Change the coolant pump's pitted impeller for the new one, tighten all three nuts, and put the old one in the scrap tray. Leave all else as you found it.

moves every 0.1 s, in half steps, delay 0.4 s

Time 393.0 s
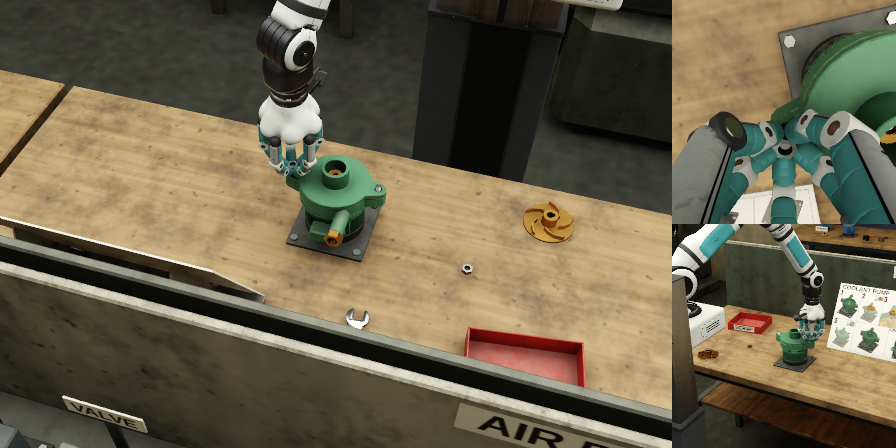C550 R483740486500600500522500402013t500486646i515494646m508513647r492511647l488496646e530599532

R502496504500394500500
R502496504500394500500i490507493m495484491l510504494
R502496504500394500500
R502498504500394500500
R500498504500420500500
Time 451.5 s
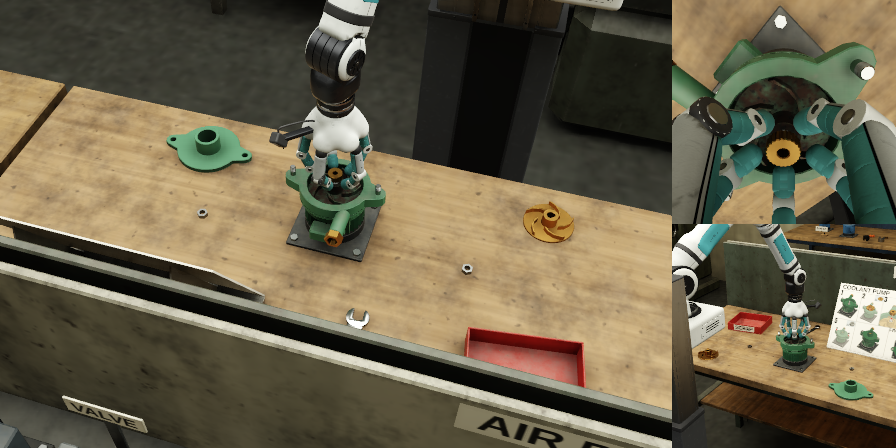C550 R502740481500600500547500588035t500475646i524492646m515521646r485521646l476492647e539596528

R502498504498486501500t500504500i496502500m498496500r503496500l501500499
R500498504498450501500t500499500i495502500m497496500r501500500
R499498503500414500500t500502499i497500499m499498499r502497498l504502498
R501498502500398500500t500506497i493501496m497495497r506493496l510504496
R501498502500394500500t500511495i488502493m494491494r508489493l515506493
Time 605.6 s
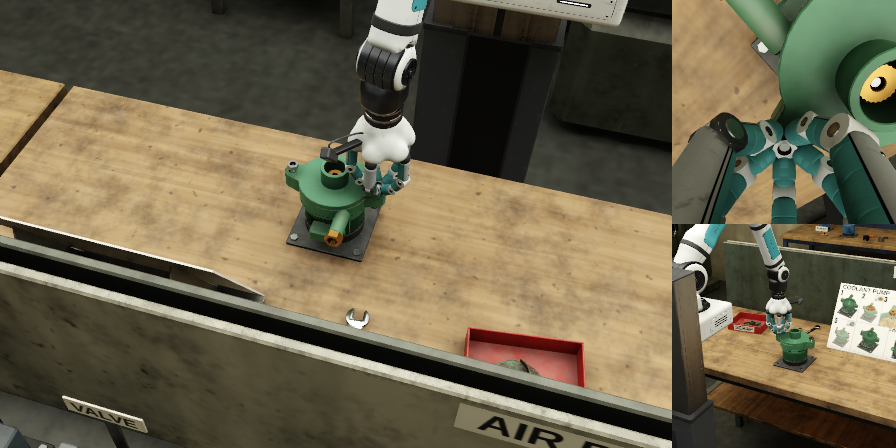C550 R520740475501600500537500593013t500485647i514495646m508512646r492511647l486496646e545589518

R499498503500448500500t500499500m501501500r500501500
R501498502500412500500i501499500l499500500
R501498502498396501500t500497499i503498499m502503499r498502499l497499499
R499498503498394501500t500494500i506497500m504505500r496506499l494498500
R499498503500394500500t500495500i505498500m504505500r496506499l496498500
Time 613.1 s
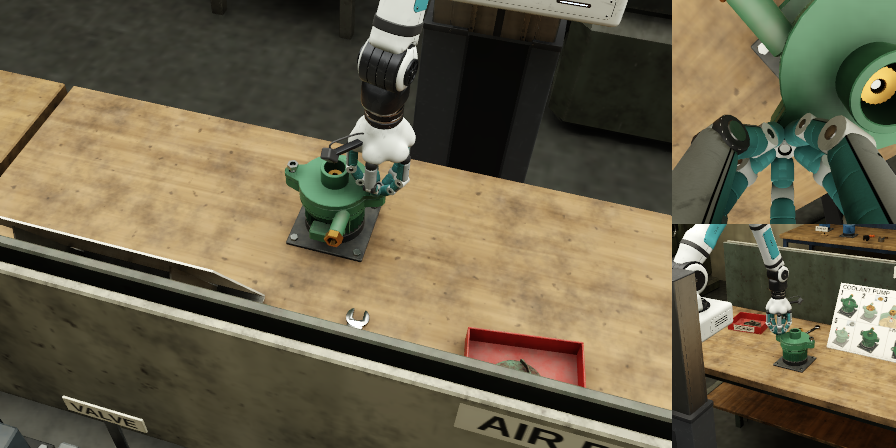C550 R520740475500600500537500593013t500487647i513496647m510512647r490512647l487495647e546589517

R500496504499492498500i501500500m501500500l499500500
R499498503500488500500m500501500r500501500
R501498502500462500500t500500499i501500499m500501499r500501499l500500499
R501498502500426500500t500499499i501500499m501502499r500502499l499500499
R499498503500402500500t500495499i505498499m503504499r497504499l495499499
R499498503500394500500t500492499i506498500m503505500r497505500l493499499
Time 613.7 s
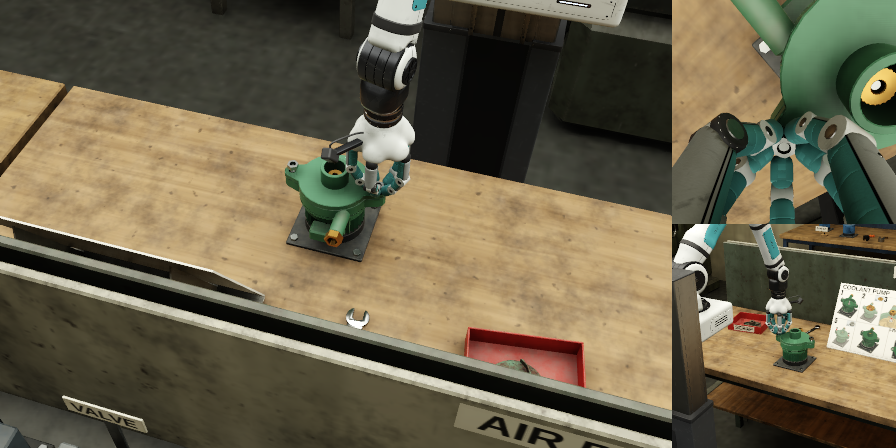C550 R520740475500600500534500594017t500485647i515495647m511512647r488513648l485494648e546589518

R500498500500394500500t500494500r499503500
R500500500500394500500t500498500l498499500
R501500502500394500500i501500500m500501501
R499498503500394500500m499500500
R499498503499394498500
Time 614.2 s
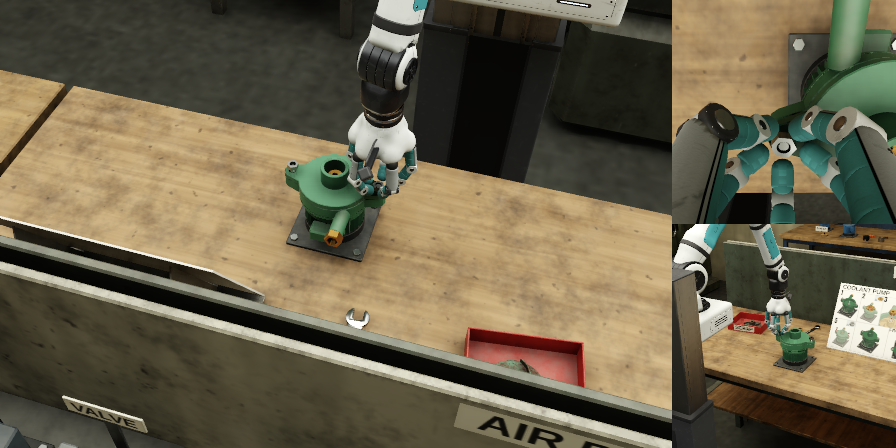C550 R520740475500600500458500591027t500478646i520494646m513517646r486517647l480494646e546589518

R499498503499394498500
R499498503500394500500
R501498502500394500500
R501500502500394500500
R501500502500394500500
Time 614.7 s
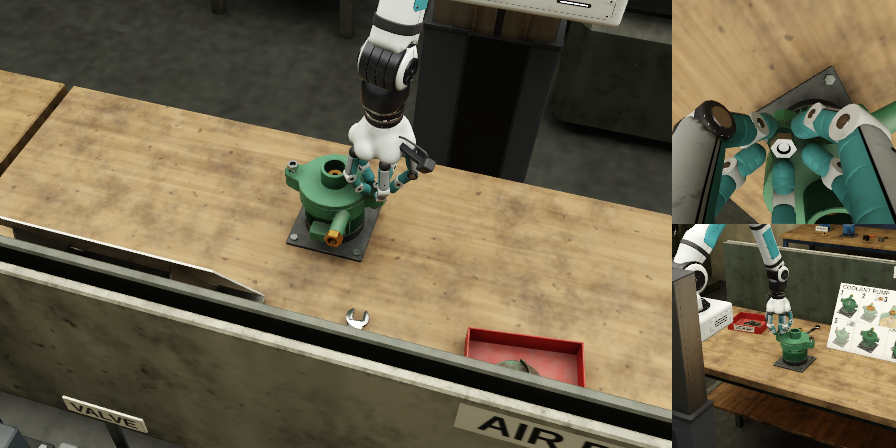C550 R520740475500600500401500514029t500478646i521493647m513518646r487518647l479493646e546589518

R499498503500394500500
R499498503500394500500
R499498503500394500500
R501500502500394500500
R499498503500394500500
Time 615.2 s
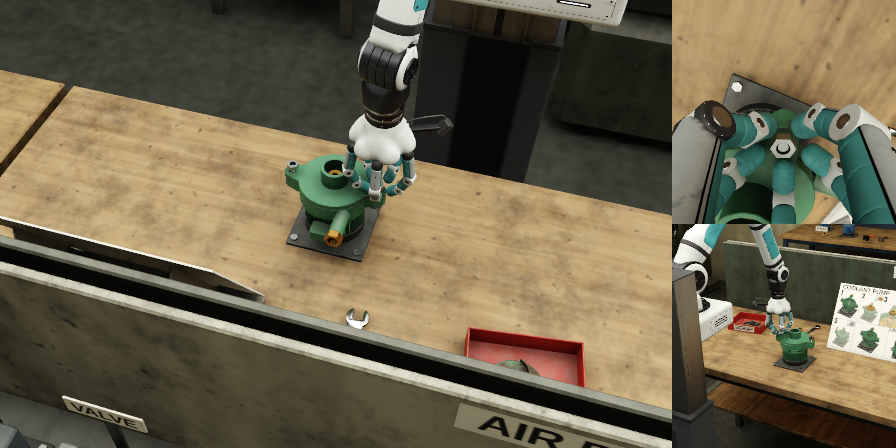C550 R520740475500600500434500424029t500478646i521493647m513518646r487518647l479493646e546589518

R499498503500394500500
R499498503500394500500
R501500502500394500500
R498500501500394500500
R498498501500394500500
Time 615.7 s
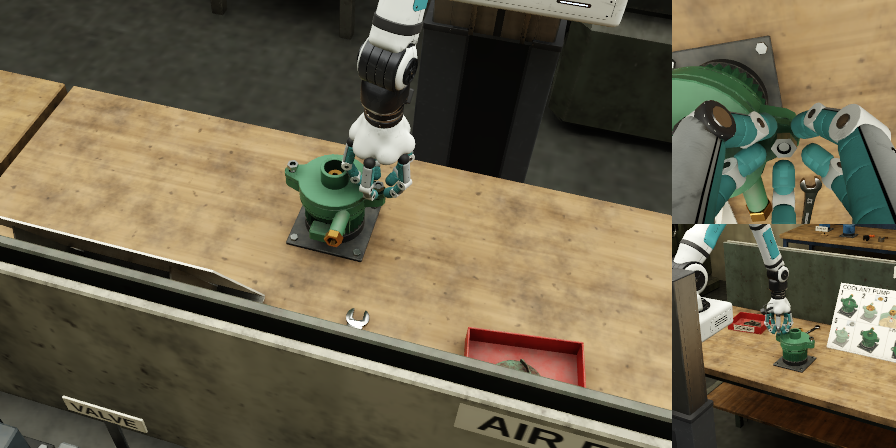C550 R520740475500600500528500404029t500478646i521493647m513518646r487518647l479493646e546589518

R501498502500394500500
R501498502500394500500
R501498502500394500500
R501498502500394500500
R499498503500394500500
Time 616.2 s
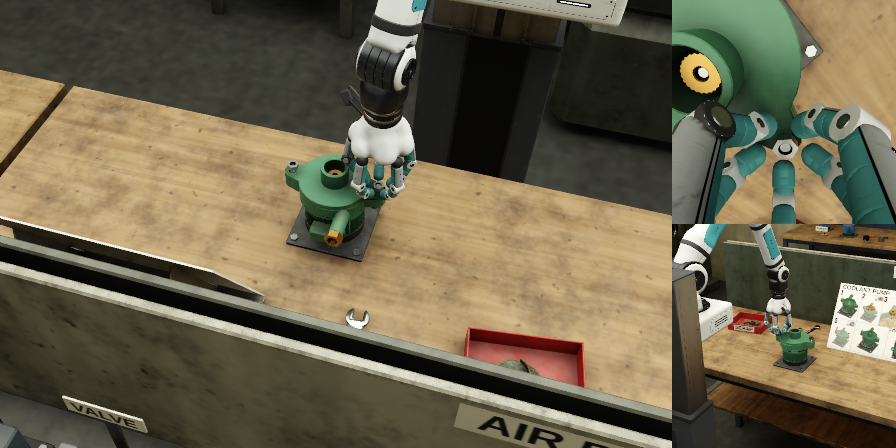C550 R520740475500600500596500471029t500478646i521493647m513518646r487518647l479493646e545589518

R499498503499406498500
R499498503499446498500
hold
hold
R501500502498502501500i499500500r501499500
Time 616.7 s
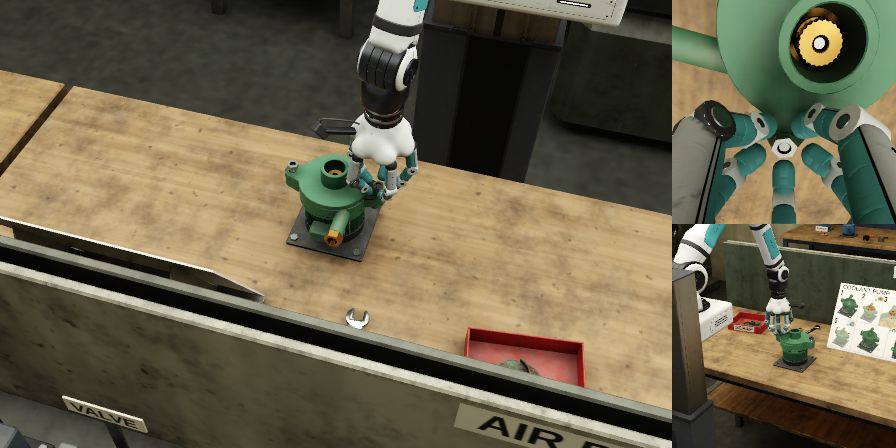C550 R520740475500600501577500564029t500478646i521493647m513518646r487518647l479493646e546589517

R501500502498504501500t500503500i496501500m498497500r503496500l503501500
R499498503500506500500t500504500i495501500m497496500r503496500l504502500
R499498503500506500500i495501500r503496499
R501500502500506500500t500504501i495502500m497496500r504495500l504502500
R501500502500514500500t500504500i495502500m497496500r503496500l504501500
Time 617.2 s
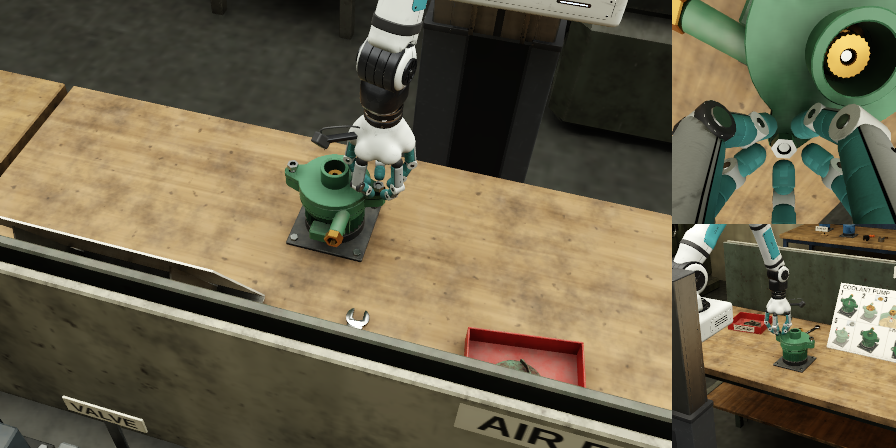C550 R520740475500600500567500574028t500478646i521494646m513518646r487517647l479493646e546589518

R501498502500550500500t500505500i499500500m497496500r502498500l504501500
R501500502500586500500t500502500m500499500r500500499l505501500
R501500502500604500500t500503498i495503497m498496497r503495497l503501498
R499500503500606500500t500506497i490505495m494493495r506491495l507502496
R500500504500606500500t500509495i485506492m491489492r508487492l511503493
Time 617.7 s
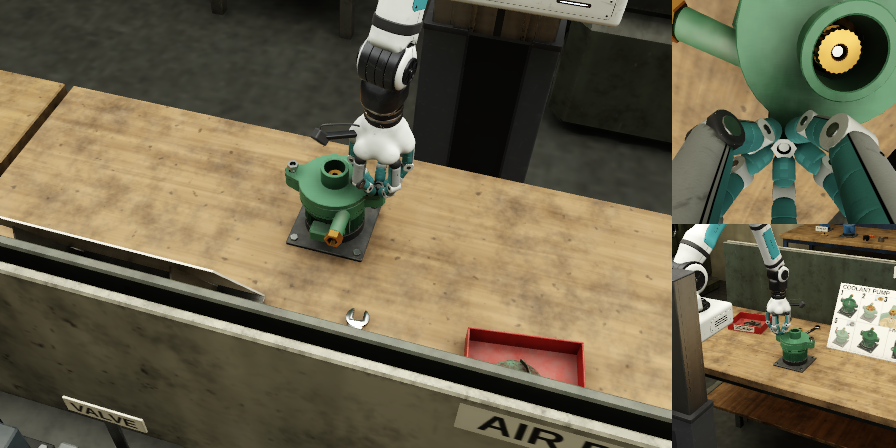C550 R520740475500600500575500566016t500484647i515495647m509513647r491513648l484495647e546589518

R499500503500606500500
R499500503500606500500i487504493l512502493
R499498503500606500500
R499498503500606500500l512501493
R499498503500608500500m492491493
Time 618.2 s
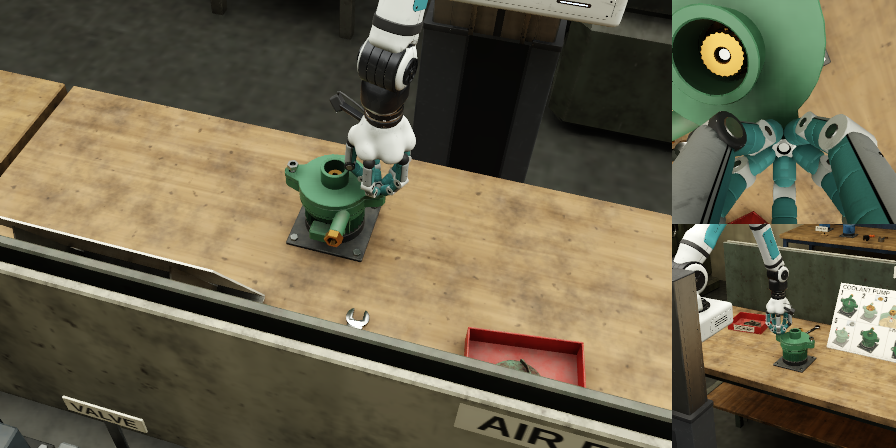C550 R520740475500600500597500476013t500485647i514495647m508511646r492512647l486496646e546589518

R499498503500608500500
R499500503500606500500
R501498502500606500500r505488493
R501498502500606500500
R499498503500606500500
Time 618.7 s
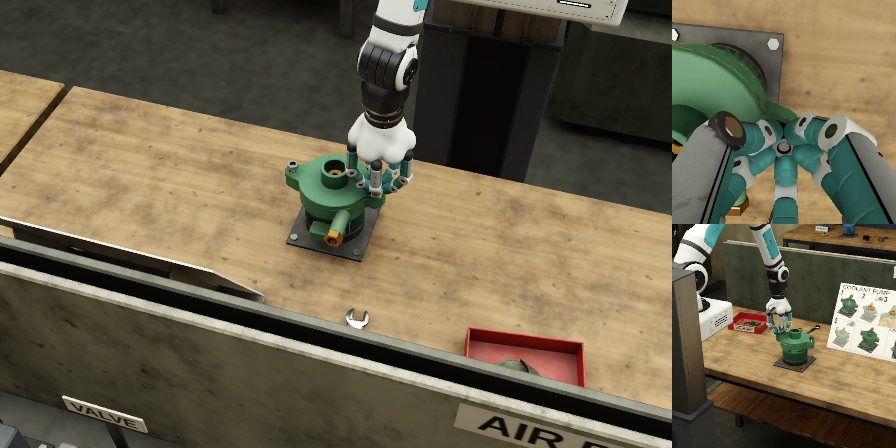C550 R520740475500600500532500405013t500485647i514495647m509511646r493512647l486496646e546589518

R499498503498606501500
R499498503498606501500
R501498502500606500500
R501498502499606498500
R501498502500606500500t500509495m493492495r505488494l512501494
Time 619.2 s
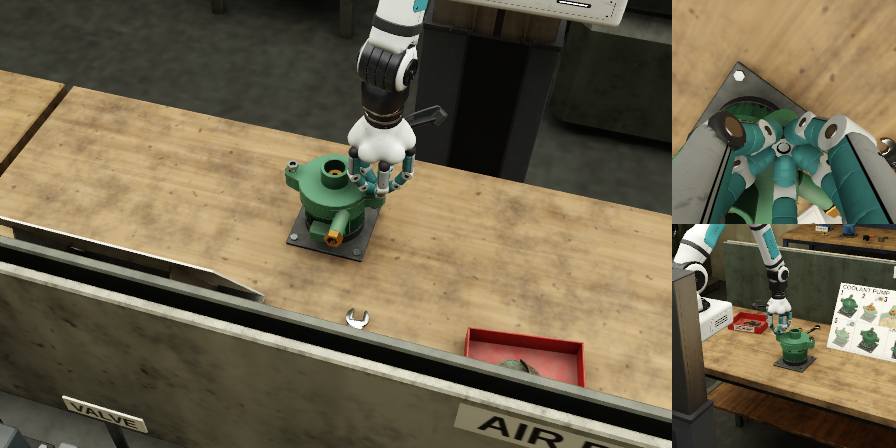C550 R520741475500600500438500422013t500484647i514495647m508511646r493512646l486496646e546589517

R501498502500608500500
R501498502500608500500
R501500502500606500500
R501500502500606500500r504488494l513501493
R501500502498606501500i488507492l514500492
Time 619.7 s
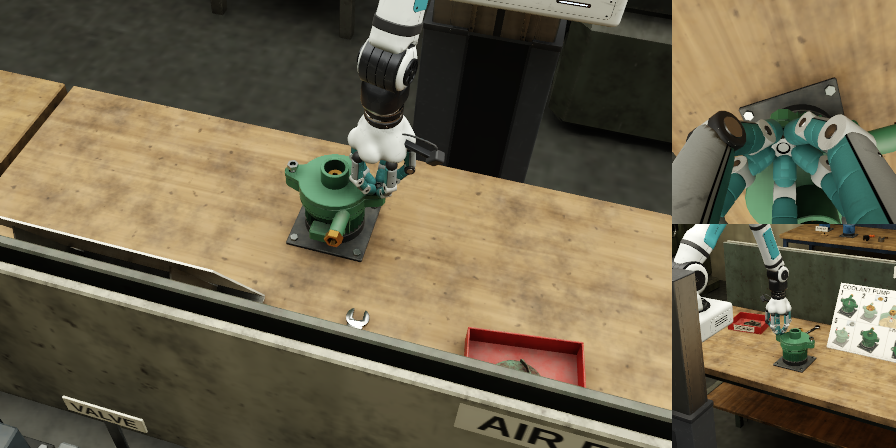C550 R520741475500600500400500509013t500484647i514495647m508511646r492512647l485496646e546589517

R501500502498606501500
R501500502500606500500
R501500502499608498500
R501500502498606501500
R500500500498578501500
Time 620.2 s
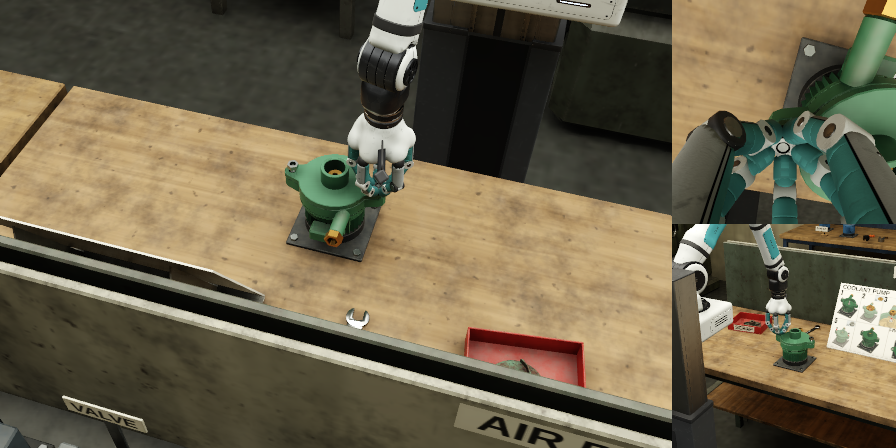C550 R520740475500600500454499589013t500485646i513494647m508511647r492512647l485496646e546589517

R500500500500536500500
R500498500500510500500
hold
Ri489504494m494492494r504487493
Rt500506497i493503496m496495497r503492496l509500496
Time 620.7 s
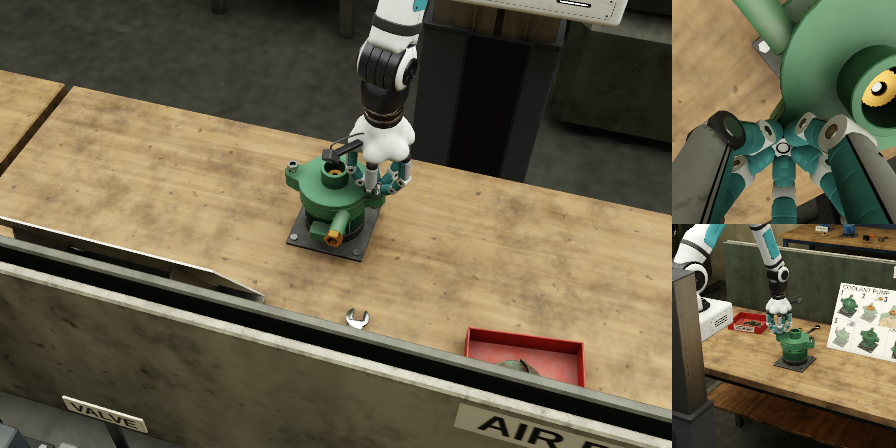C550 R520741475500600500536500593013t500484646i513496646m508511646r492512647l485495646e546589517

R500496500498496501500t500501499i499500499m499499499r501499499l501500499
R501496502498494501500t500499500i501500500m501500500r500501500l499500500
R501496502500490500500m501500500
R501498502500472500500t500499500m500500499r499500500l499500500
R501498502499436498500i500500499m500501500r499501500l499499500
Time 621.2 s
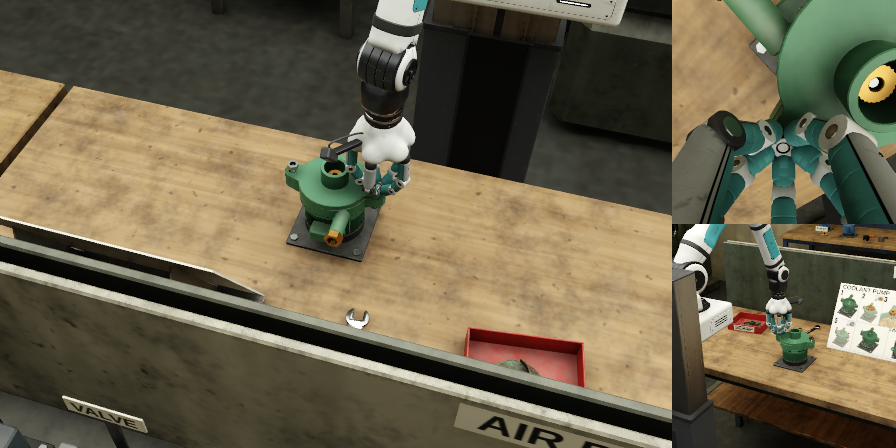C550 R520740475500600501537499593014t500484647i514496646m508511647r491512647l485495646e546589517

R501498502499406498500t500496499i503498499m502503499r497503499l496499499
R498498501500396500500t500495500i505497499m505505499r496505499l496498500
R498500501500394500500m505505499
R501500502500394500500t500499500m503503500r498503500
R501498502500394500500i501500501m501501501
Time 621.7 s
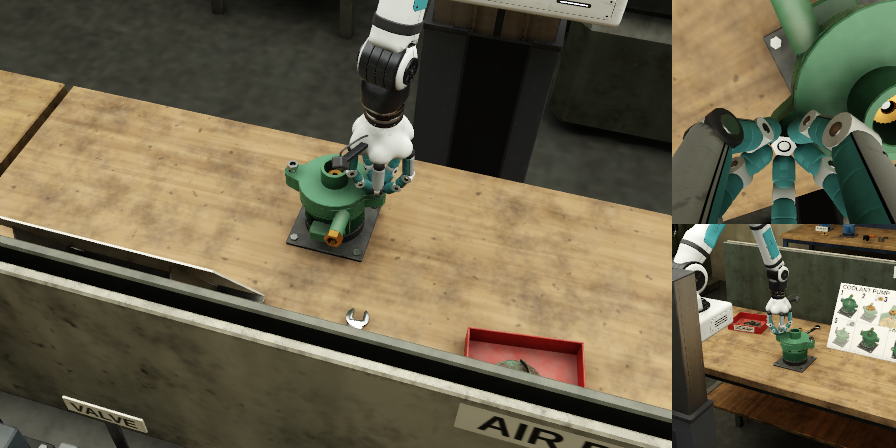C550 R520740475500600500503500600018t500482647i517496647m509514647r490513647l483495646e546589518

R499498503500394500500l499500500
R499498503500394500500
R499500503499394498500m499499500
R499498503499394498500
R499498503500394500500
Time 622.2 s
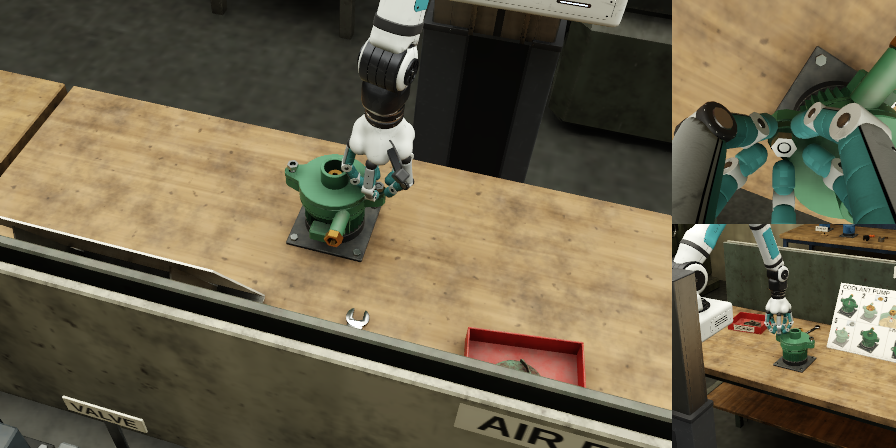C550 R520740475500600500418499557029t500478646i521493647m514519646r487518647l480493646e546589517

R501498502500394500500
R501500502500394500500
R499500503500394500500
R499500503500394500500
R499500503500394500500
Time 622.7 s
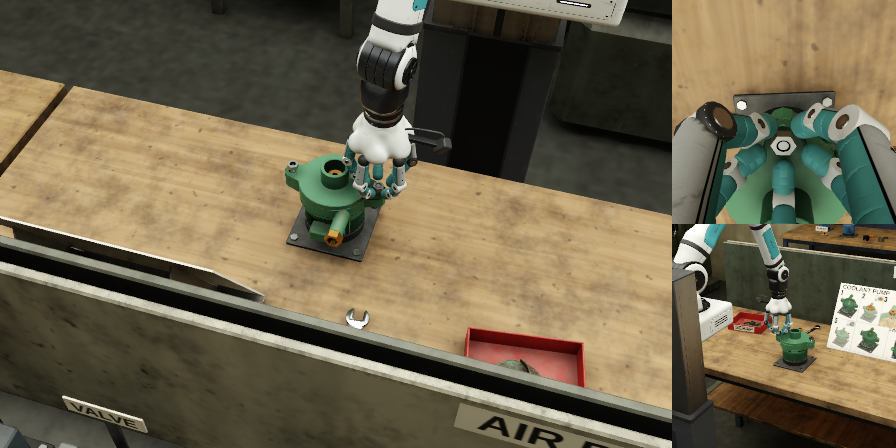C550 R520740475500600500408500461028t500478646i521493647m513518647r487518647l479493646e546589518

R501500502500394500500
R501498502500394500500
R499498503500394500500
R499498503500394500500
R501498502500394500500
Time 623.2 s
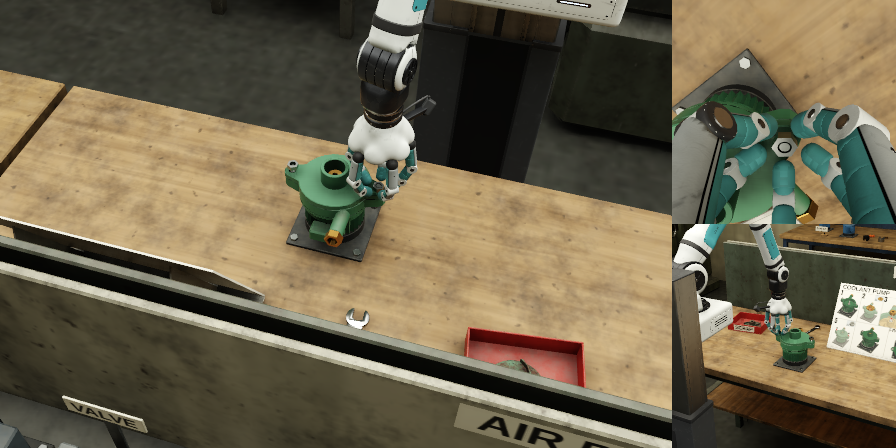C550 R520741475500600500482500402028t500478646i521493647m513518647r487518647l479493646e546589518

R501498502500394500500
R499498503500394500500
R499500503500394500500
R500500500500394500500
R500498500500394500500
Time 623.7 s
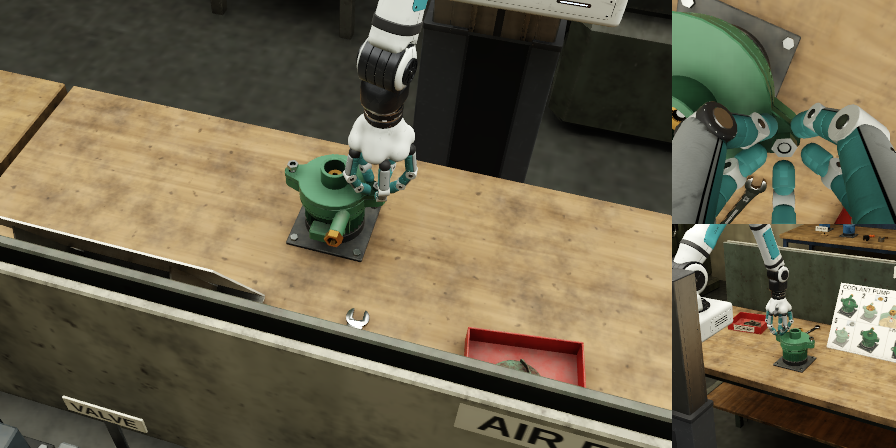C550 R520740475500600500573500432028t500478646i521493647m513518647r487518647l479493646e546589518

R498498501498394501500
R497500499497394499500i498496499
R499500503500398500500i499499500
R499500503500432500500i500499500
hold
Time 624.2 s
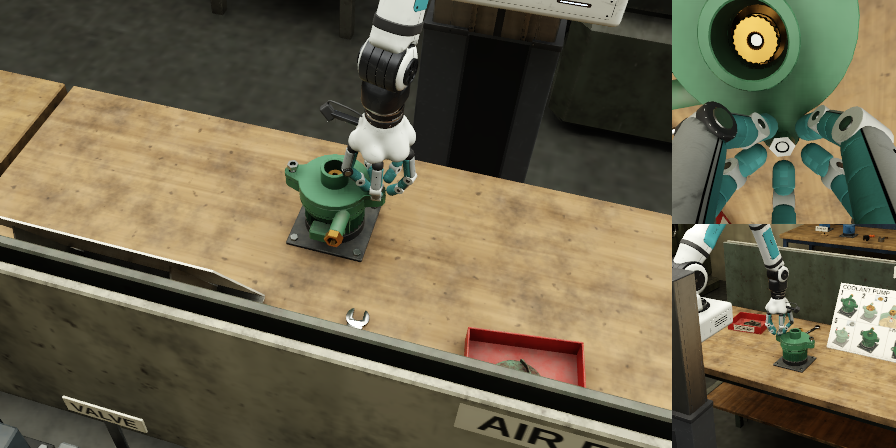C550 R520740475500600500597500524028t500479646i522495647m513518647r487518647l479493646e546589517

hold
hold
R501498502500502500500t500502500i498500500m498497500r502498500l502501500
R501498502500504500500t500504500i496501500m497496500r503496500l504501500
R501498502500504500500m497496500
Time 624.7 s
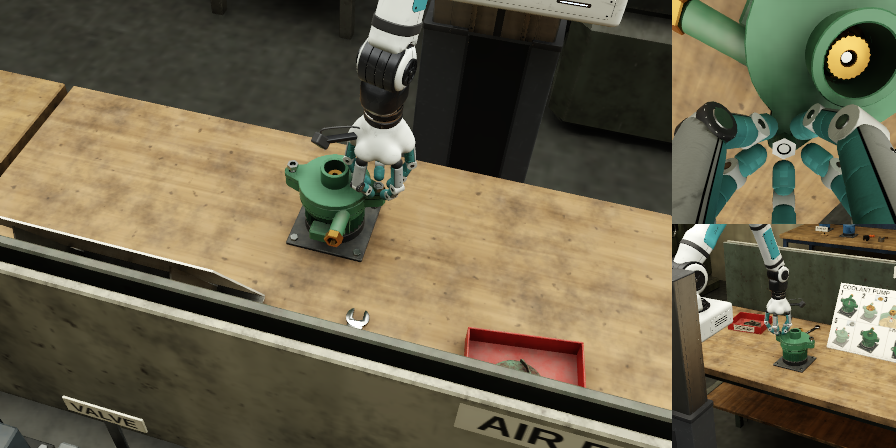C550 R520741475500600500567500575028t500479646i520494646m513518647r487518647l479493646e545589517

R499498503500504500500t500504500i496502500r503496500l504501500
R500498500500506500500t500504500i496502500m500500499r503496500l504501500
R500500500500516500500t500504500i496501500r503496499l504502500
R499500503500550500500t500504500i495501500r500499499l505502500
R499500503498586501500t500499500i500499500r500500499l505502500
R499500503498602501500t500502499i497502498m498497499r504495497l504501498
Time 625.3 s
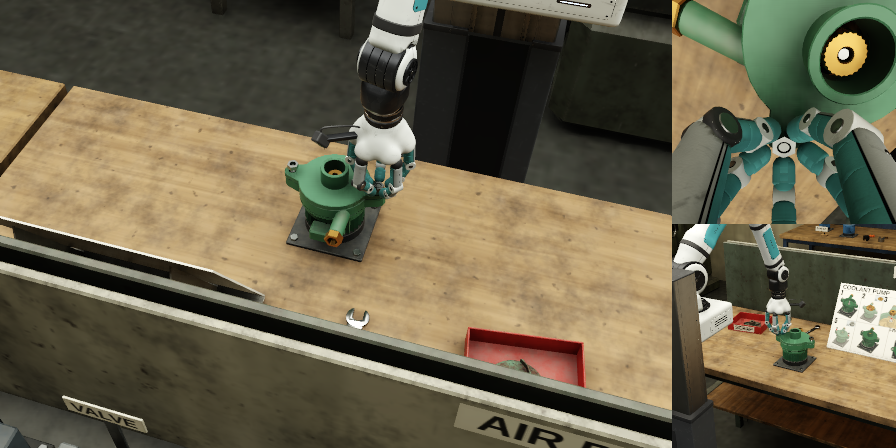C550 R520740475500600501569500573020t500483646i516495646m511515647r490514647l483494646e546589517

R502500504500606500500t500505497i493505495m495493496r507491495l507501495
R503500505499608498500t500509496i488506493m492490494r509488493l511503492
R502500504499606498500i488506492m493491494r508489493
R502498504500606500500t500508496i489507493m494492495
R502498504502606499500m495492495
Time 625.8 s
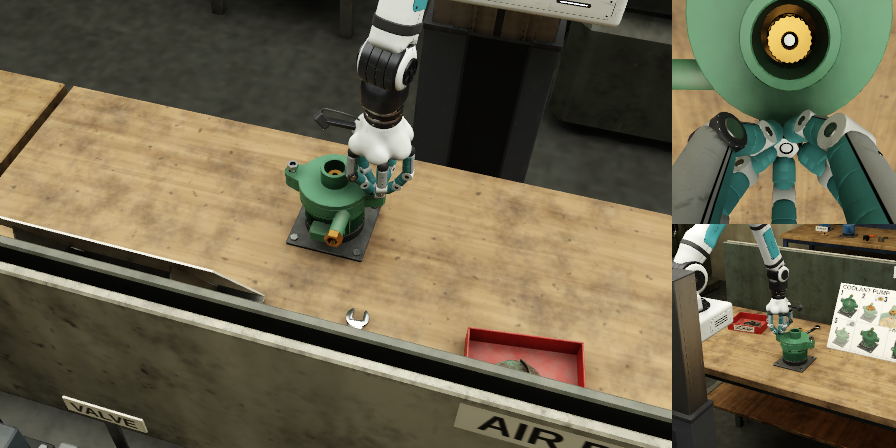C550 R519740475500600500597500525017t500485646i514493647m511515646r491513647l487497647e546589518

R502498504500606500500
R502498504500606500500l510503494
R503498501500606500500
R503498501500606500500
R503498501500606500500
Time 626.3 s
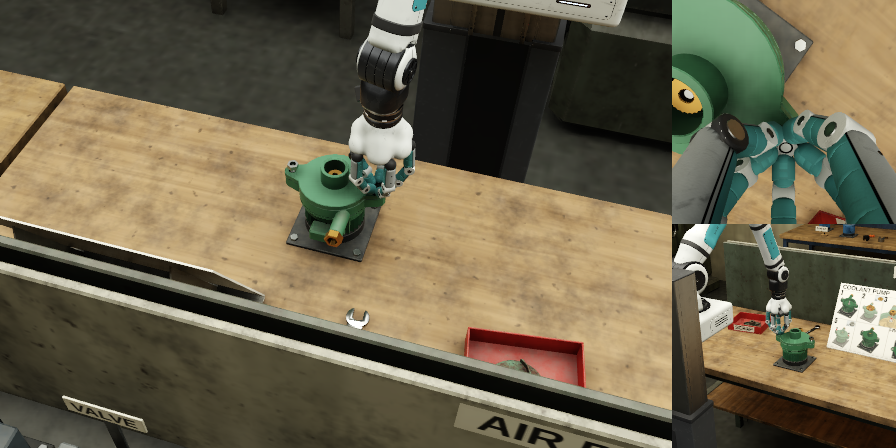C550 R519741475500600500574500432013t500487646i513493646m509513645r491511646l488496646e546589518

R502498499500608500500
R502498499500608500500i489506493m496491495l509503495
R502498499498606501500
R502500499498606501500
R499500498498606501500
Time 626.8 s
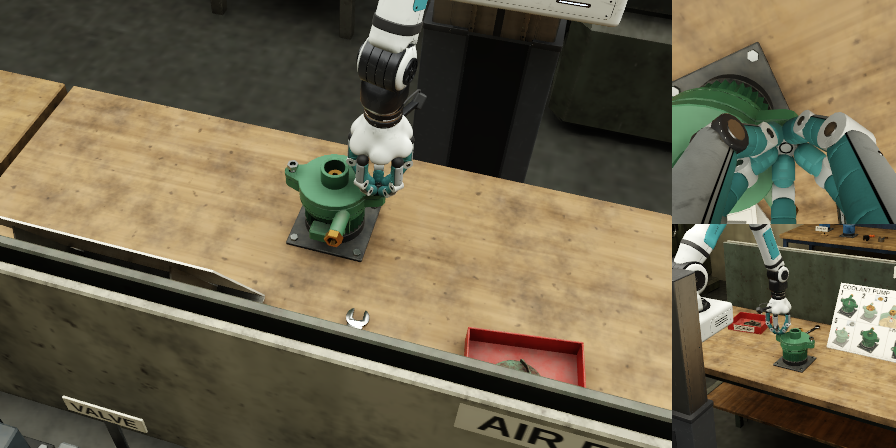C550 R520741475500600500483500401013t500487646i513493646m509514645r491511646l488496646e546589518

R499498498500606500500
R499498498499606498500
R500500500498606501500
R500498500498606501500
R497498499498606501500
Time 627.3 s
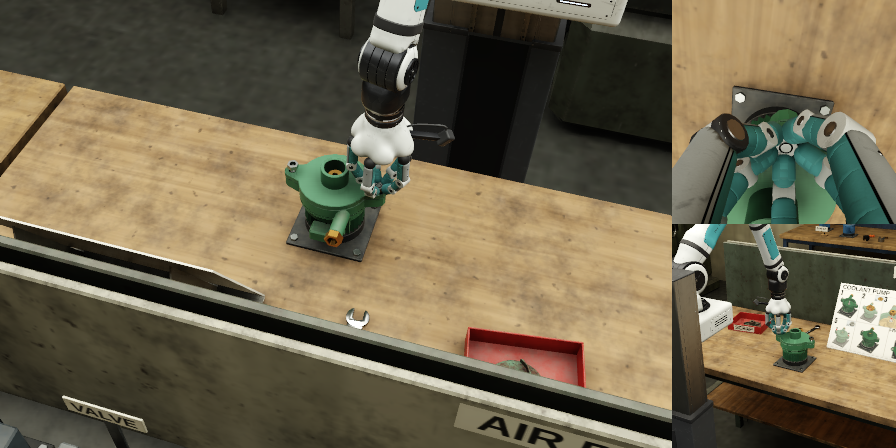C550 R520741476499600500408500461013t500487646i513493646m509513645r492511646l487496646e546589517

R497500499500606500500t500508495i489507494m496491495l508501496
R497500499500606500500
R496500502498606501500
R496500502498606501500
R496500502500608500500
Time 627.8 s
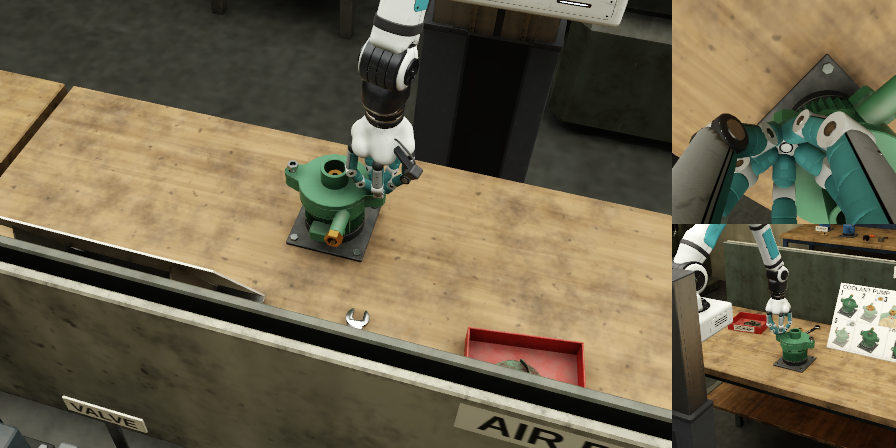C550 R520741475500600500417500556013t500487646i513493646m509513645r492511646l488497646e546589517

R496500502500608500500
R497498504500578500500
R497498504500536500500i490508493r508489492
hold
hold
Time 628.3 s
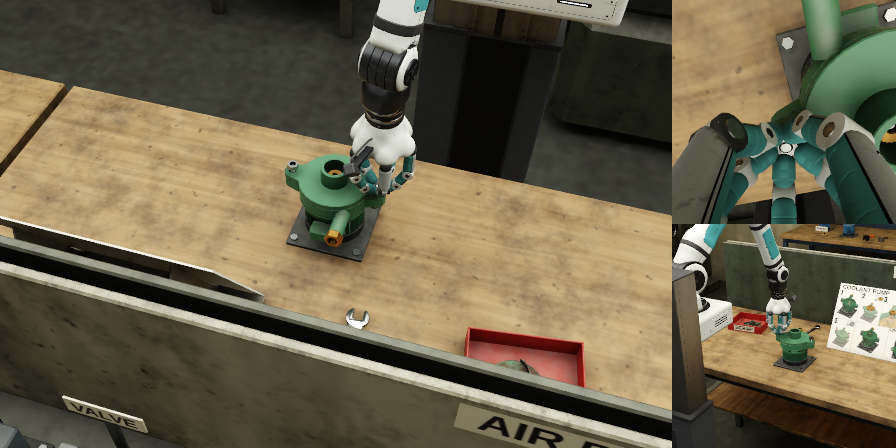C550 R520741475500600500502500600013t500487646i512493646m509513645r492511646l488496646e546589517

Ri490507494r508490493l508502496
R499498503500496500500t500504498i495504497m498496498r504495497l504501498
R499496503500494500500t500499500i500500501m500500501r500501500l500501500
R497498504500490500500i501500500m501500500l499500500
R497498504500480500500m501500500r500501500
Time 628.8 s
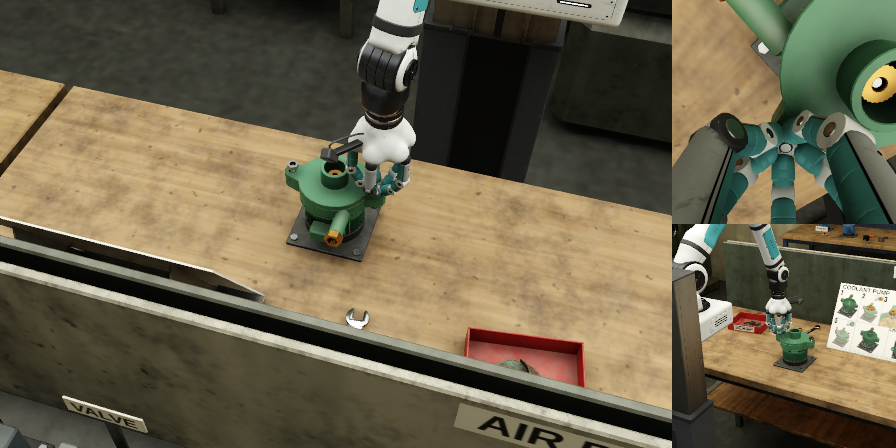C550 R520741475500600500538500593013t500487646i513493646m509513645r491511646l488496646e546589517

R499498503500448500500t500499499i501500499m501501499r500500499l499500499
R499498503500414500500i502500499r499501499l499500499
R499500503500396500500t500494500i505499500m503504500r497505499l495498499
R499500503499394498500i506500501m503504501r497506500l493498500
R499500503499394498500l493498501
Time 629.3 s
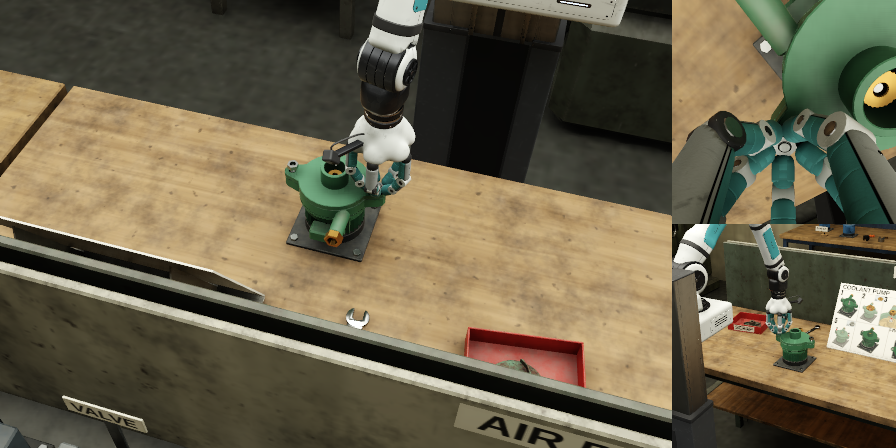C550 R520740475500600501530499596016t500485646i514492647m510514646r490513647l486495647e546589517

R499498503500394500500t500498501m501501501r499502501l497499501
R499498503498394501500i502500500
R501498502500394500500l501500500
R499498503500394500500
R499498503500394500500
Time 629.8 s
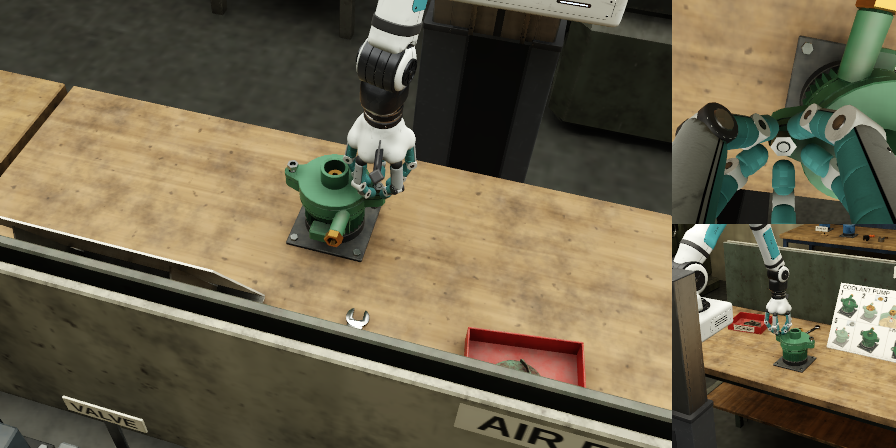C550 R520740475500600500443500582027t500479646i519493646m513518646r487518646l479493646e545589517

R499500503500394500500
R501500502500394500500
R501500502500394500500i500501500
R501498502500394500500
R499498503500394500500r501500500
